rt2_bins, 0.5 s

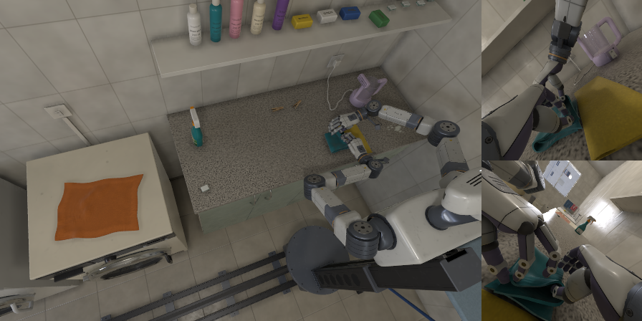R 597 -125 43, 0 35 -94, 2 94 35, 37, tips 15 20 125, 21 73 125, 4 73 125, -13 73 122, -28 75 109. L 516 -161 37, 56 -3 -83, -82 4 -56, 22, tips 25 -35 126, 20 -52 124, 4 -93 126, -12 -94 122, -28 -95 107. Base. Camera 123 729 1196, 37 -23 -90, -34 -94 10

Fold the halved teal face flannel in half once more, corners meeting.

0 128 126 126 121 127 128 151 128 128 127 128 128 128 128 128 128 128 128 128 128 128 128 128 128 128 128 128 128 236 128 128 128 128 128 128 128 128 128 128 128 128 128 128 128 128 128 128
